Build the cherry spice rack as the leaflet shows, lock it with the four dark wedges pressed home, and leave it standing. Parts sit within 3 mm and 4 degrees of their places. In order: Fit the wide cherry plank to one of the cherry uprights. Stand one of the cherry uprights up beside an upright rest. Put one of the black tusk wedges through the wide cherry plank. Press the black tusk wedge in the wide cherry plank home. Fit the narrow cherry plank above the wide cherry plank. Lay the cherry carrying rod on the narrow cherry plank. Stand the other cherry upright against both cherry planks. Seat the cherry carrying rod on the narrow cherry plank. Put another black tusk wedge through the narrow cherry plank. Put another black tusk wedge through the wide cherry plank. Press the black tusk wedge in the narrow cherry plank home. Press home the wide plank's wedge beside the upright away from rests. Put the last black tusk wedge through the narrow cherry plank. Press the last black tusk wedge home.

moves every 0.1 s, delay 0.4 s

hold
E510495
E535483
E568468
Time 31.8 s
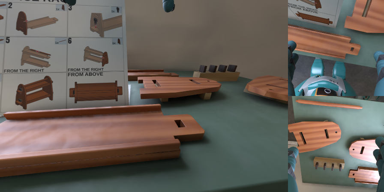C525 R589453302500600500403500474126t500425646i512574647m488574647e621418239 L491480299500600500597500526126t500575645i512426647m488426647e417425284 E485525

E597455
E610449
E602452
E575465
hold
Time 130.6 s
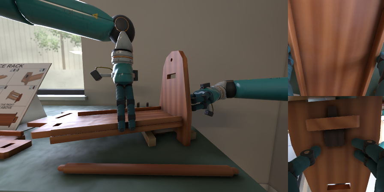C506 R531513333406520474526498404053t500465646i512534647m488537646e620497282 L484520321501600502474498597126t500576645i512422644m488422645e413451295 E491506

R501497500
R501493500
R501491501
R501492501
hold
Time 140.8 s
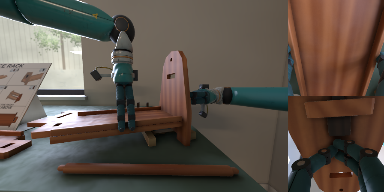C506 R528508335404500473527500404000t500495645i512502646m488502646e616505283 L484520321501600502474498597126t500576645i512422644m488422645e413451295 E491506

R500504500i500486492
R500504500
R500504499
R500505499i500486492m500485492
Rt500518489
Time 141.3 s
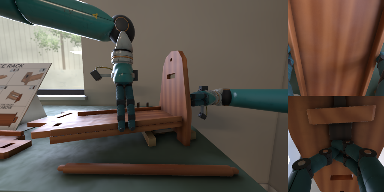C506 R527510335404500473527500404000t500497643i512501645m488501645e615506283 L484520321501600502474498597126t500576645i512422644m488422644e413451295 E491506

hold
Rm500486492
Rt500517489
L500499500
Rt500518489
Rt500519489i500485492m500485492
Rt500518489
Ri500486492m500486492
R500506500t500517489
R500507500
R500509500
R499510500t500518489m500485492
R499511500i500485492
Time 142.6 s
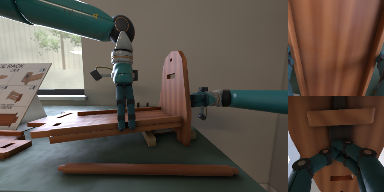C506 R528513334404499473527500404000t500498643i512501645m488501645e616509282 L485523320501600502473499596126t500576645i512422644m488422644e414454294 E491506

R500512500
Ri500486492
Rm500486492
hold
Rm500485492
Ri500485492
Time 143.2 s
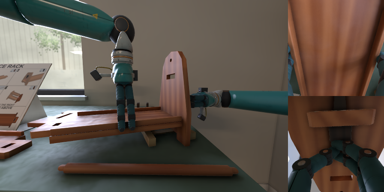C506 R528514334404499473527501404000t500498643i512501645m488501645e616510283 L485523320501600502473499596126t500576645i512422644m488422644e414454294 E491506

hold
hold
Ri500486492
hold
R500513500
R500514500
R500516500
R499517500
R499519500i500485492
R499520500
R499521500
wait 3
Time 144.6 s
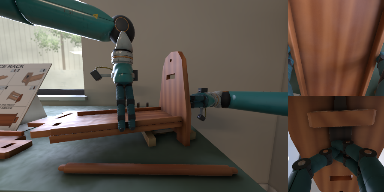C506 R528514334404498472527501404000t500498643i512501645m488501645e616510283 L485523320501600502473499596126t500576645i512422644m488422645e414454294 E491506

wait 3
R500516499
R500511499
R500505499
R500501500i500486492
R500501500
hold
hold
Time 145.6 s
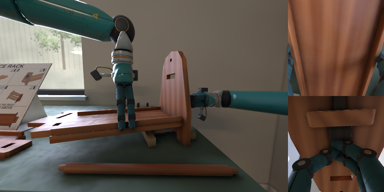C506 R528514334404499473527500404000t500498643i512500645m488501645e616509283 L485523320501600502473499596126t500576645i512422644m488422644e414454294 E491506

R501501499t500517489m500486492
R501501499500500499500t500506495i500498497m500497497
R501501498501500497500t500483502i500518502m500518502
R502500498501500496500t500472503i500532502m500534502
R503499498501500495500t500468503m500531502
R503499497501500494500t500477501i500525501m500522500
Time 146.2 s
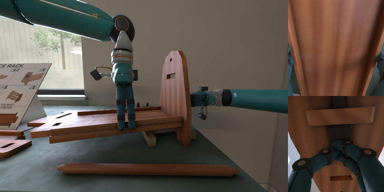C506 R527510335404500473527500404000t500497643i512501645m488501645e616506283 L484520321501600502474499597126t500576645i512422644m488422644e413451295 E491506

R502498497502500495500i500521499
R502498498502500496500i500509500
R502498499501500497500i500501500
R501499499
hold
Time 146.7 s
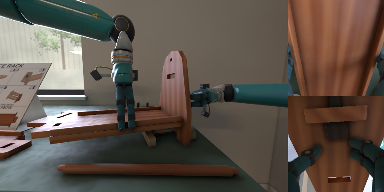C506 R529510333404510474527500404055t500463646i512536647m488535647e618501282 L484520321501600502474498597126t500576645i512422644m488422644e413451295 E491506

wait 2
R500502500
R500505500
R500508499
R499510499
R499511500
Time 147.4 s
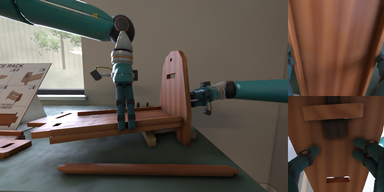C506 R529509333404512474527500404058t500462646i512537647m488536647e619500282 L484520321501600502474498597126t500576645i512422644m488422644e413451295 E491506

R498511500
R499508500
R499505500
R500503500
hold
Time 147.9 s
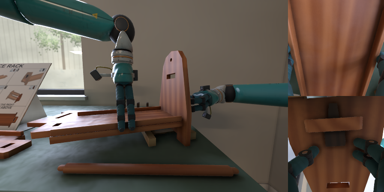C506 R529514333404512474527500404058t500462646i512537647m488536647e618502282 L484520321501600502474498597126t500576645i512422644m488422644e413451295 E491506

hold
hold
Rt500505500i500495500m500495500
hold
Rt500505500i500495500m500500501
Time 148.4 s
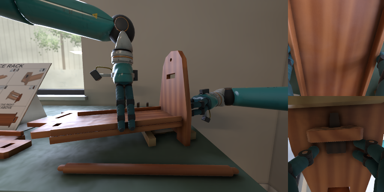C506 R528516333404512474527500404058t500462646i512537647m488536646e618503282 L484520321501600502474498597126t500576645i512422644m488422644e413451295 E491506

Rt500505500i500495500m500502500
Rt500505500i500495500
Rt500506500i500494500
Rt500506500i500494500
Rt500506500i500494500
Rt500506500i500494500
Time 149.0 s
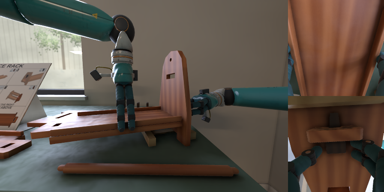C506 R528516333404512474527500404046t500469646i512530647m488535647e618503282 L484520321501600502474498597126t500576645i512422644m488422644e413451295 E491506

Rt500506500i500494500
Rt500503499i500497499m500498500
Rt500508497i500493497m500494499
Rt500512495i500490496m500490498
Rt500513495i500489496m500491498
Rt500513496i500487497m500493499
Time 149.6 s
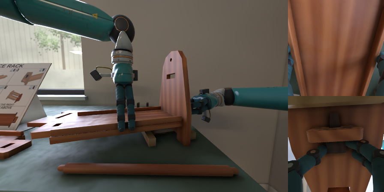C506 R528516333404512474527500404036t500476646i512524647m488535646e618503282 L484520321501600502474498597126t500576645i512422644m488422644e413451295 E491506

hold
hold
R500500499i500486496
hold
R500499499
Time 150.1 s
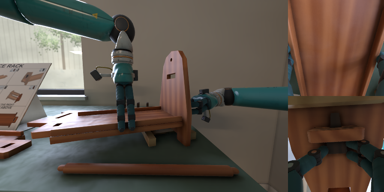C506 R528516333404512474527500404029t500478645i512524647m488525645e618503282 L484520321501600502475498597126t500576645i512422644m488422644e413451295 E491506

hold
R500498500
R500497500
R500496500
hold
hold
R500498500 L500499500499498500500
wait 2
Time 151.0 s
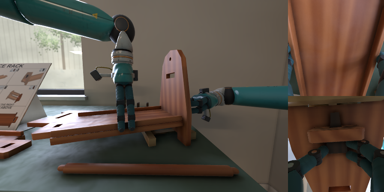C506 R528515333404512474527500404028t500479645i512524647m488524645e618502282 L484520321501600502475498597126t500576645i512422644m488422644e413451295 E491506

hold
R500501499
R500502499 L500498500500499500500
R500503499
R500502499
R500501499
R500501499
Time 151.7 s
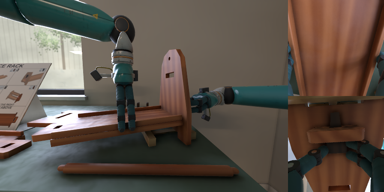C506 R528515333404512474527500404028t500478645i512524647m488524645e618503282 L484520321501600502474499597126t500576645i512422644m488422644e413451295 E491506

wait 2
Rt500506498i500493498
Rt500501500i500499500m500499500
Rt500498500i500501500m500502500
Rt500498500i500503500m500503500
Rt500497500i500504500m500505500
Rt500490500i500508500m500509501
Rt500483499i500511499m500513501
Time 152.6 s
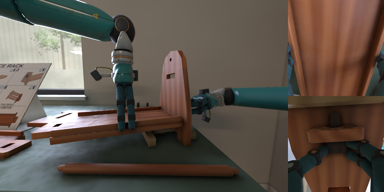C506 R528516333404512474527500404031t500476646i512525647m488524645e618503282 L484520321501600502474498597126t500576645i512422644m488422644e413451295 E491506

Rt500485499m500509501
Rt500492500i500506500m500504501
Rt500499500m500502501
Rt500502500i500501500
Rt500502500
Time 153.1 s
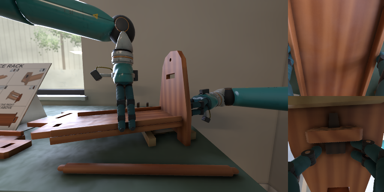C506 R528516333404512474527500404057t500461645i512535646m488536646e618503282 L484520321501600502474499596126t500576645i512422644m488422644e413451295 E491506

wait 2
R501498500t500492500i500509500m500511500
R503497500t500483500i500517500m500522499
R505495501t500476500i500524500m500528499
R505493502t500473500i500526500m500523500
R505488502t500482501i500520500m500516500 Lt500472507m500531508
R505485501500500501500i500512499m500509500
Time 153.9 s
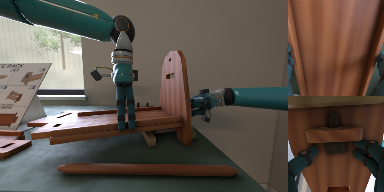C506 R529516333404512474527500404068t500457645i512542647m488543647e618503282 L484520321501600502474499596126t500576645i512422644m488422644e413451295 E491506

R504484500499500502500t500494499
R502483500499500503500t500497499
R501483500499500503500i500501500
R501484500500500503500
R500487500500500503500
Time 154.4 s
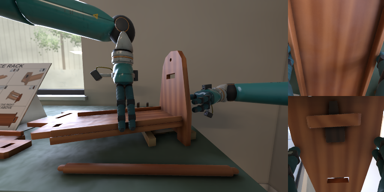C506 R531509334404511474527500404126t500427646i512573646m488574646e619500281 L484520321501600502474499596126t500576645i512422644m488422645e413451295 E491506

R500490500
R500493500499500501500
R500495499
R500498499500500501500
hold
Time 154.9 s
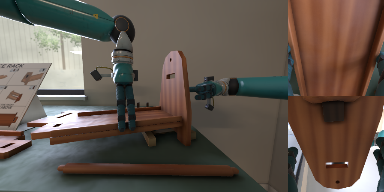C506 R532502334404506474526501404126t500425645i512574646m488574647e620498281 L484520321501600502474499596126t500576645i512422644m488422644e413451295 E491506

hold
hold
R500500500
Rt500496498i500505498m500505498
Rt500487492i500514493m500514493
